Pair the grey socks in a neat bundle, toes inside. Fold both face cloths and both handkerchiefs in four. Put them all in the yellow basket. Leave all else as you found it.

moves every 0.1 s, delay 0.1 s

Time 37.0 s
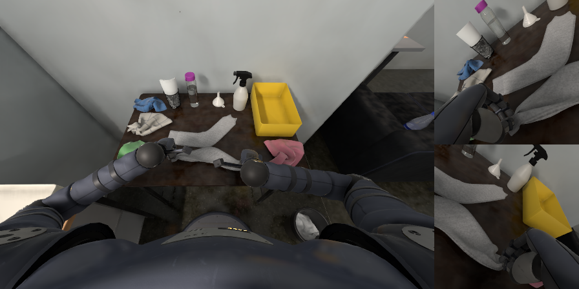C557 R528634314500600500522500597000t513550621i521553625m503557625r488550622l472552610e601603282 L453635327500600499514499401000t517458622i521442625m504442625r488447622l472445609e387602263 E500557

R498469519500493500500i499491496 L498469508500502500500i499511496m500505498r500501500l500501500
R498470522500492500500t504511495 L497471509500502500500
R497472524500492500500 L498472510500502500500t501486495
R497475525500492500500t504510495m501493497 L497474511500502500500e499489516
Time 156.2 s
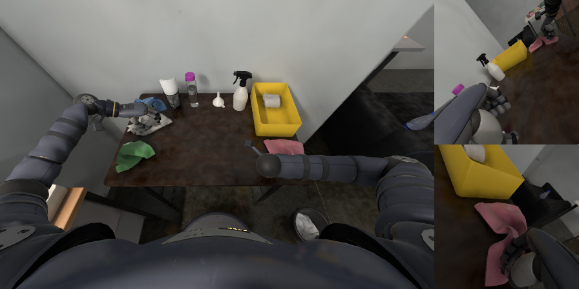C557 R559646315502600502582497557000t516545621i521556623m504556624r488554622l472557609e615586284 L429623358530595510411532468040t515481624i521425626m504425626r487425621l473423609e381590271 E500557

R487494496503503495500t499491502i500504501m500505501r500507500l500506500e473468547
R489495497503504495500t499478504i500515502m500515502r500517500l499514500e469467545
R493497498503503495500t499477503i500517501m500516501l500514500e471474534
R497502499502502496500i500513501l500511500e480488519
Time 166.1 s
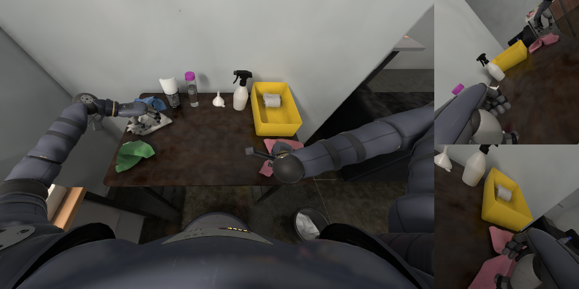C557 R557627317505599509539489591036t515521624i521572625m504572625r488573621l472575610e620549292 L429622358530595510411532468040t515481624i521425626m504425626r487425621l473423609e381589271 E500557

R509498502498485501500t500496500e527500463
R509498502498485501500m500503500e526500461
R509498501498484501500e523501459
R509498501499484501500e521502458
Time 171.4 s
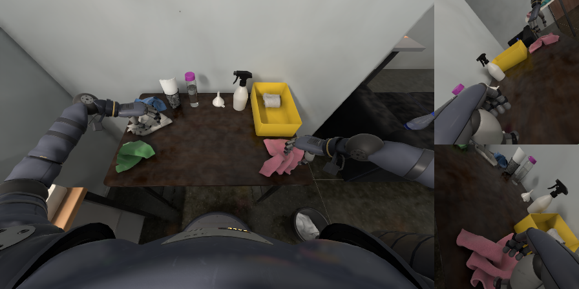C557 R579629319500600501436500577044t515517624i521576625m504577625r488577621l472578610e640550243 L429623358530595510411532468040t515481624i521425626m504425626r487425621l473423609e381590271 E500557

Re499524489
Re499525488
Re499525488
Re499525488
Re499525488
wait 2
R500505500499499500500
R500510499t500505500i500496500m500496500r500496500l500498500
R500515499500498500500m500495500r500495500l500497500
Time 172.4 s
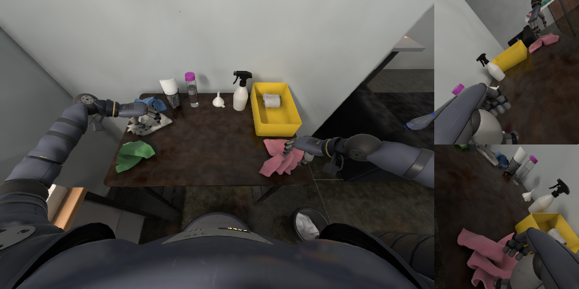C557 R579631319500600500435500576043t515518624i521575625m504576625r488576621l472578610e640550244 L429623358530595510411532468040t515481624i521425626m504425626r487425621l473423609e381590271 E500557

R500518499500497501500t500505500i500496500r500495500
R499518499t500504500i500496500m500495500r500495500l500496500
R500518499500499500500t500499500i500501500m499500500l500495500
R500516500t500504500i500498500m500499500
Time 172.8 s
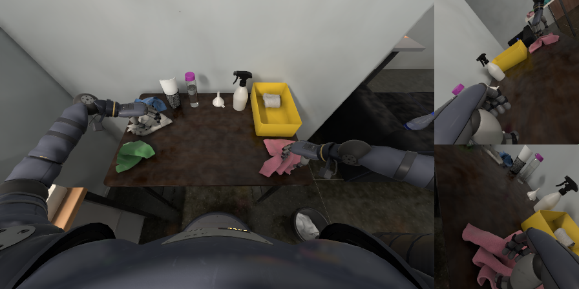C557 R578639318500600500433500574032t515523624i521570625m504570625r488569621l472573610e639550249 L429623358530595510411532468040t515481624i521425626m504425626r487425621l473423609e381590271 E500557

R500514500t500502500i500498500m500498500e498504506
R500512500t500503500i500498500m500499500r500497500l500496500e499504505
R500511500t501508498i500496499m500497499r500496500l500495500e499503505
R500509500t501514497i500493499m500496499r500496500
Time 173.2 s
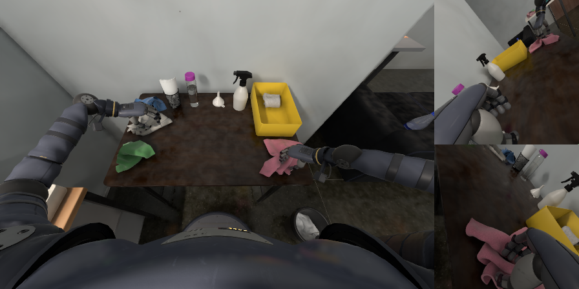C557 R578644319500600500433500574029t515525624i521569625m504569625r488567621l472569610e639552251 L429623358530595510411532468040t515481624i521425626m504425626r487425621l473423609e381590271 E500557

R500508500t501511497r500497500
R500505500t500506499m500497500r500498500l501498500
R501504499t500499500m500498500r500497500l500497500
Rt499497501i500500501r500497500
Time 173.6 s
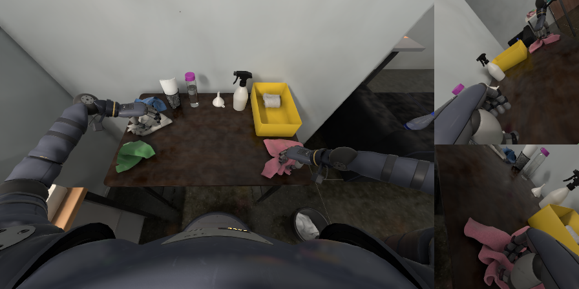C557 R578647319500600500433500574013t516536622i521563624m504565624r488563621l472565610e638553253 L429623358530595510411532468040t515481624i521425626m504425626r487425621l473423609e381590271 E500557

Rt499496502m500499501l500498500
Rt499496502i500501501m500500501
Rm500499501r500498500l500498500
Ri500501500r500498500l500497500
Rm500498500r500498500
Rr500498500
Rt500499500m500499500
hold
Rm500501500r500502500l500503500
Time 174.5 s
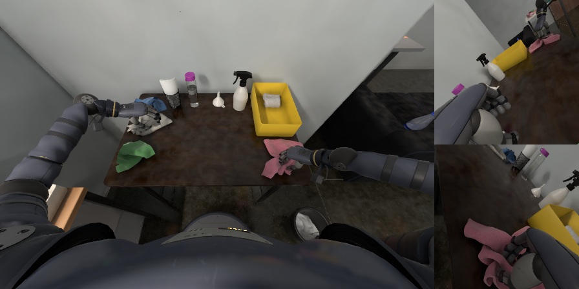C557 R578647319499600500433499574017t515531624i521563625m504564625r488559622l472562610e638553253 L429623358530595510411532468040t515481624i521425626m504425626r487425621l473423609e381590271 E500557

Ri500502500l500502500
Rt501505499i500499500m500498500r500501500l500500499
Rt501511497i500496499m500497499
Rt501513496i500494499m500496499l500499500
Rt501510497r500499500
hold
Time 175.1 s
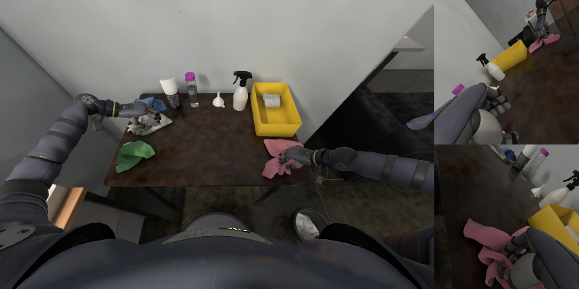C557 R578647319499600500433499574007t515539622i521562624m504561624r488559622l472561609e638553253 L429623358530595510411532468040t515481624i521425626m504425626r487425621l473423609e381590271 E500557

Rm500498500r500499500l500499500
Ri500495499r500499500
hold
Rt501506498m500498499r500499500
Ri499494498
Rm500498499l501499500
hold
Ri500495499
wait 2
R501498499499502500500
R501493500499503499500
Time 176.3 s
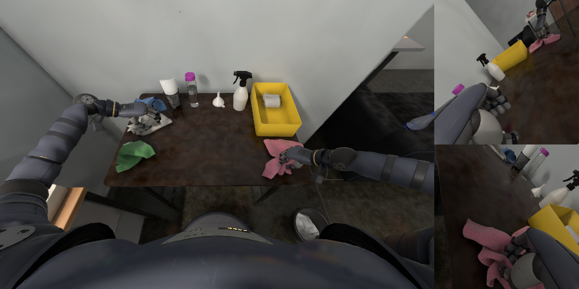C557 R578646319499600500434500575006t515540622i521561625m504560624r488558622l473559609e639553253 L429623358530595510411532468040t515481624i521425626m504425626r487425621l473423609e381590271 E500557

R500487500500504499500
R498482500500506500500t501507498r500499500
R497478501500507500500
R496476502500507499500i500495498
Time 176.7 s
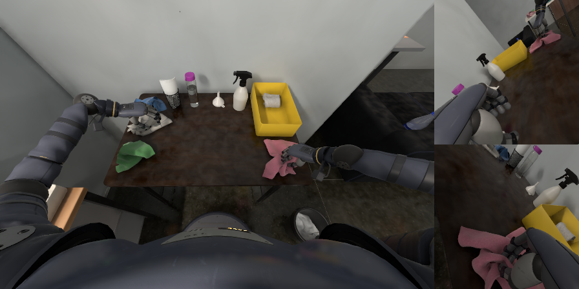C557 R578639319500600500440500580006t515540622i521561625m504560624r488557622l473559609e639551249 L429623358530595510411532468040t515481624i521425626m504425626r487425621l473423609e381590271 E500557

R493474503500508499500i500494498m500497499l500499500
R488472505500508500500
R482471508500508500500
R477470510500509500500
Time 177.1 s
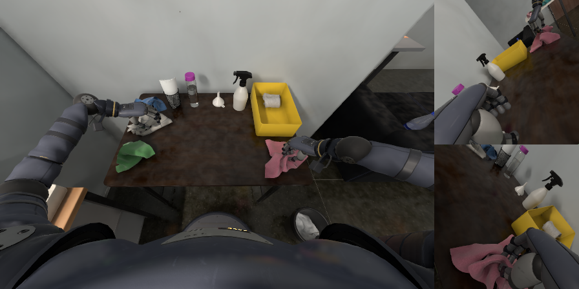C557 R572627321501600500451501587005t515540622i521561625m504559624r488557622l473558609e639550249 L429623358530595510411532468040t515481624i521425626m504425626r487425621l473423609e381590271 E500557

R473470512500509500500
R471471514500508500500
R471473514500508500500
R471475514500508500500e489492539
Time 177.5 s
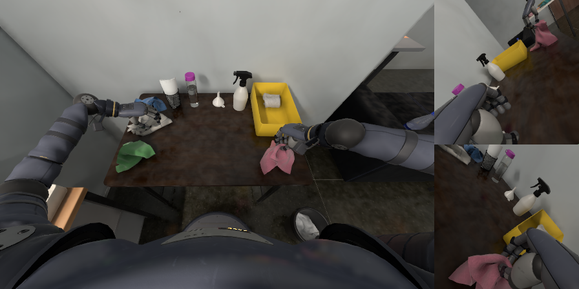C557 R560614327501600500463501593005t515540622i521561625m504559624r488557622l473558609e636549262 L429623358530595510411532468040t515481624i521425626m504425626r487425621l473423609e381590271 E500557

R471478514501508500500e487491539
R472480514501507500500e482492539
R472482515502507501500e482493536
R471483516504507501500
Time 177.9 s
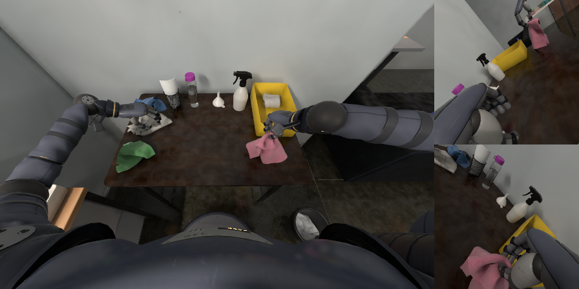C557 R549606333500600501472499596005t515540622i521561625m504560624r488557622l473558609e631547275 L429623358530595510411532468040t515481624i521425626m504425626r487425621l473423609e381590271 E500557

R471485515504506501500
R473487515504505501500
R479491512503504501500
R485494508502503500500
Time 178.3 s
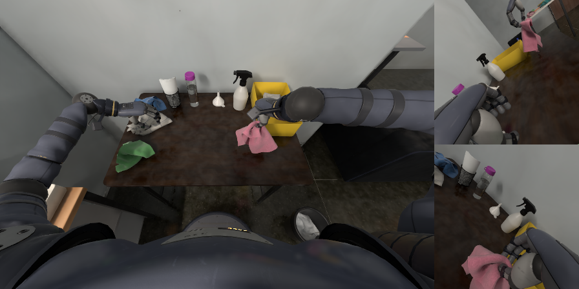C557 R536599340499600507482493598005t515540622i521561625m504560624r488557622l473558609e620543292 L429622358530595510411532468040t515481624i521425626m504425626r487425621l473423609e381589271 E500557

R492497505
hold
hold
hold
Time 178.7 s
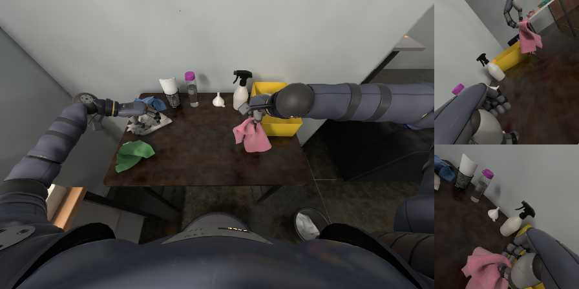C557 R534598341499600508483492598005t515540622i521561624m504560624r488557622l473558609e618543295 L429622358530595510411532468040t515481624i521425626m504425626r487425621l473423609e381589271 E500557

hold
hold
hold
hold
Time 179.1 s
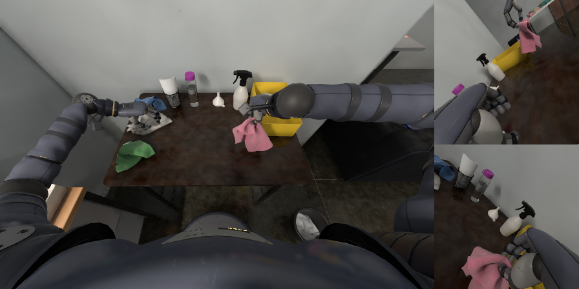C557 R534598341499600508483492598005t515540622i521561624m504560624r488557622l473558609e618543295 L429622358530595510411532468040t515481624i521425626m504425626r487425621l473423609e381589271 E500557

hold
hold
hold
hold
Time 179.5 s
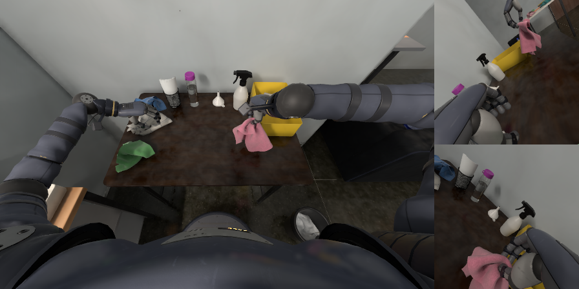C557 R534598341499600508483492598005t515540622i521561624m504560624r488557622l473558609e618543295 L429622358530595510411532468040t515481624i521425626m504425626r487425621l473423609e381589271 E500557

hold
hold
hold
hold
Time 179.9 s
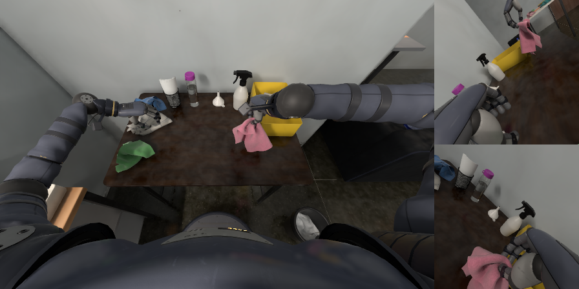C557 R534598341499600508483492598005t515540622i521561624m504560624r488557622l473558609e618543295 L429622358530595510411532468040t515481624i521425626m504425626r487425621l473423609e381589271 E500557

hold
hold
hold
hold
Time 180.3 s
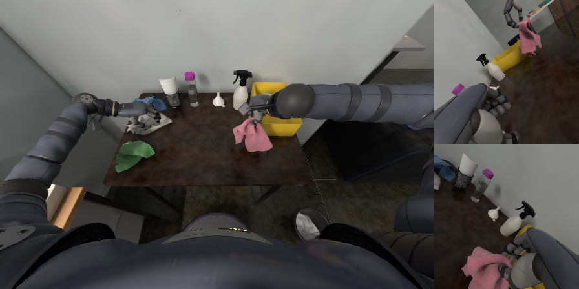C557 R534598341499600508483492598005t515540622i521561624m504560624r488557622l473558609e618543295 L429622358530595510411532468040t515481624i521425626m504425626r487425621l473423609e381589271 E500557

hold
hold
hold
hold
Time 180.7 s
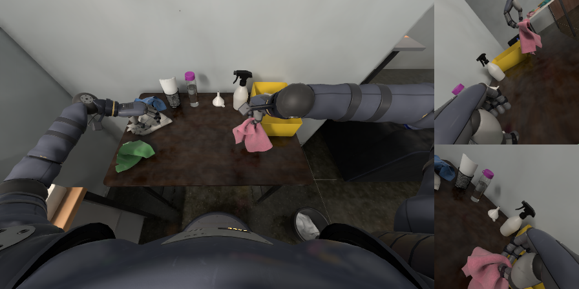C557 R534598341499600508483492598005t515540622i521561624m504560624r488557622l473558609e618543295 L429622358530595510411532468040t515481624i521425626m504425626r487425621l473423609e381589271 E500557

hold
hold
hold
Re501510500
Re501521499 Le500496500
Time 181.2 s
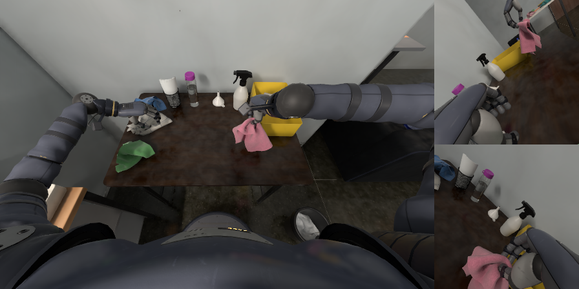C557 R534598341499600508483492598005t515540622i521561624m504560624r488557622l473558609e618545295 L429622358530595510411532468040t515481624i521425626m504425626r487425621l473423609e381589271 E500557

R500500500e500527499
Re501529498
Re499528498
Re497529498
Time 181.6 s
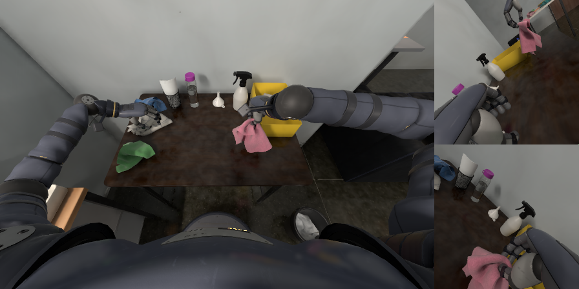C557 R534599341499600508483492598005t515540622i521561624m504560624r488557622l473558609e618558294 L429623358530595510411532468040t515481624i521425626m504425626r487425621l473423609e381589271 E500557

Re495529498
Re495529497
Re493529497
Re492531496
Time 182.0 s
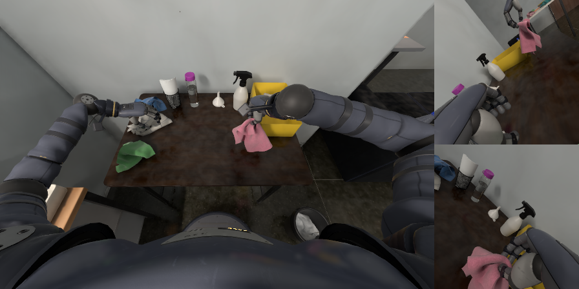C557 R534599341499600508483492598005t515540622i521561624m504560624r488557622l473558609e615571293 L429623358530595510411532468040t515481624i521425626m504425626r487425621l473423609e381589271 E500557

Re492525497
hold
hold
hold
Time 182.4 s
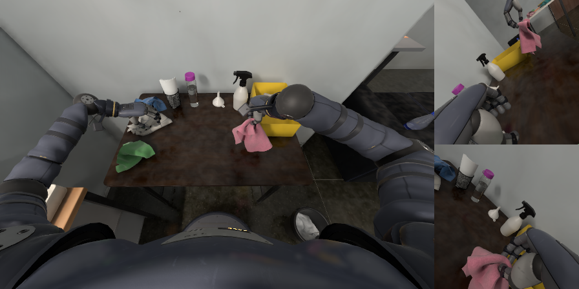C557 R534599341499600508483492598005t515540622i521561624m504560624r488557622l473558609e613577292 L429623358530595510411532468040t515481624i521425626m504425626r487425621l473423609e381589271 E500557

hold
R500499500501500500500
R497495501503500501500
R493491502505500501500
R488486504508499502500
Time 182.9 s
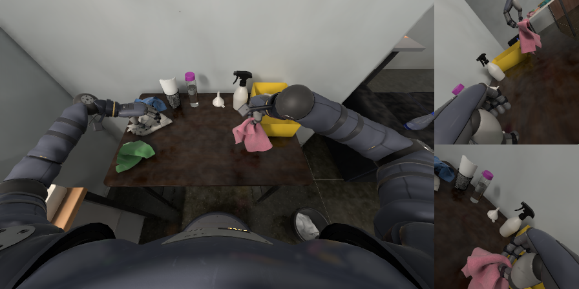C557 R533598342499600510483490598005t515540622i521561624m504560624r488557622l473558609e613577292 L429623358530595510411532468040t515481624i521425626m504425626r487425621l473423609e381589271 E500557

R485483505511499502500
R483481506513499502500
R482481507513499503500
R481482508513498503500
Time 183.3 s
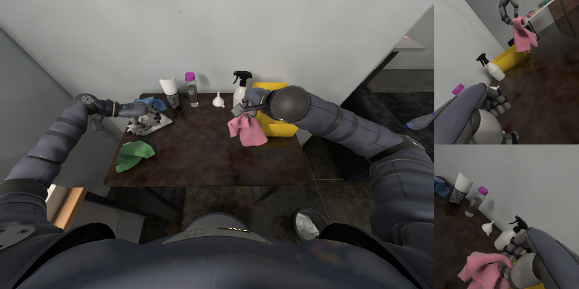C557 R527590344496597525482475595005t515540622i521561624m504560624r488557622l473558609e609577296 L429623358530595510411532468040t515481624i521425626m504425626r487425621l473423609e381589271 E500557

R480483508513498503500
R480484508513498503500
R481485508513498503500
R482487508513498503500
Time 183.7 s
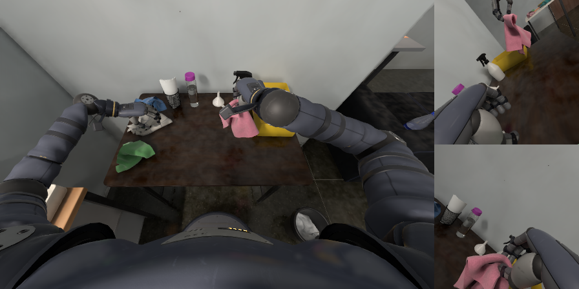C557 R517582349490588546481453586005t515540622i521561624m504559624r488557622l473558609e602579300 L429623358530595510411532468040t515481624i521425626m504425626r487425621l473423609e381589271 E500557

R483489507512497503500
R486492506509498502500
R490494504506499502500
R495497502504499501500
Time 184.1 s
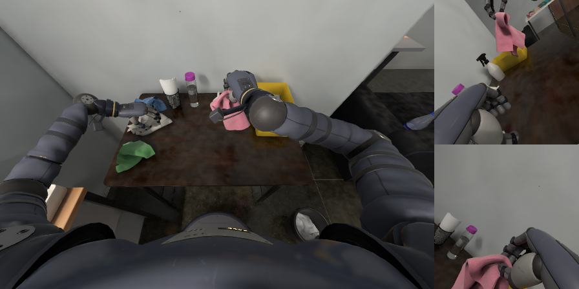C557 R511577353486580558480441578005t515540622i521560624m504559624r488557622l473558609e599581302 L429623358530595510411532468040t515481624i521425626m504425626r487425621l473423609e381589271 E500557

Re501497500
R500500500
hold
hold
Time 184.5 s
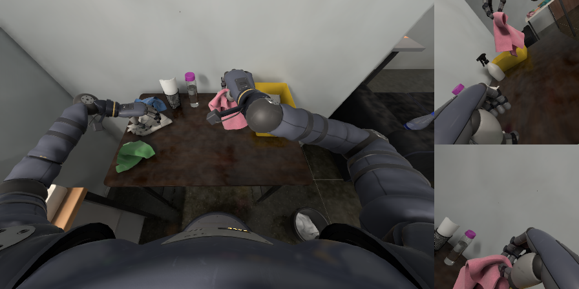C557 R509576353485578560480438576005t515540622i521560624m504559624r488557622l473558609e598581302 L429623358530595510411532468040t515481624i521425626m504425626r487425621l473423609e381589271 E500557

hold
hold
hold
hold
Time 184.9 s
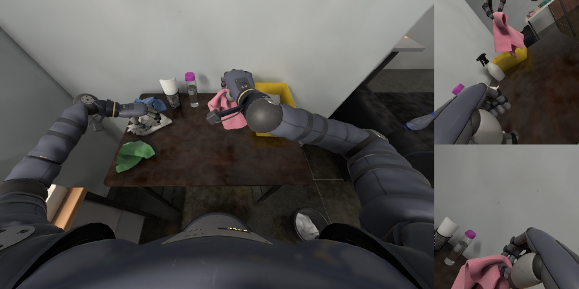C557 R509577353484578560480438576005t515540622i521560624m504559624r488557622l473558609e598581302 L429623358530595510411532468040t515481624i521425626m504425626r487425621l473423609e381589271 E500557

hold
hold
hold
hold
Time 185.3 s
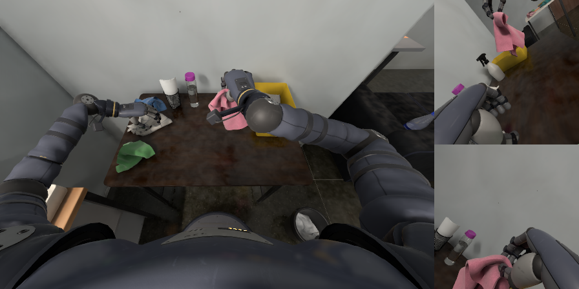C557 R509577353484578560480438576005t515540622i521560624m504559624r488557622l473558609e598581302 L429623358530595510411532468040t515481624i521425626m504425626r487425621l473423609e381589271 E500557

hold
hold
hold
hold
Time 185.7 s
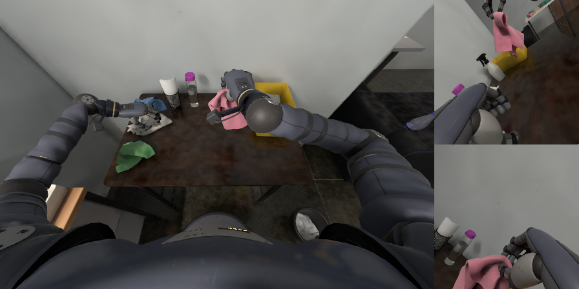C557 R509577353484578560480438576005t515540622i521560624m504559624r488557622l473558609e598581302 L429623358530595510411532468040t515481624i521425626m504425626r487425621l473423609e381589271 E500557

hold
hold
hold
hold
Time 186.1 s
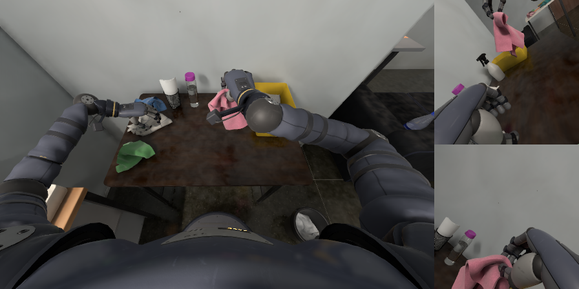C557 R509577353484578560480438576005t515540622i521560624m504559624r488557622l473558609e598581302 L429623358530595510411532468040t515481624i521425626m504425626r487425621l473423609e381589271 E500557

hold
hold
hold
hold
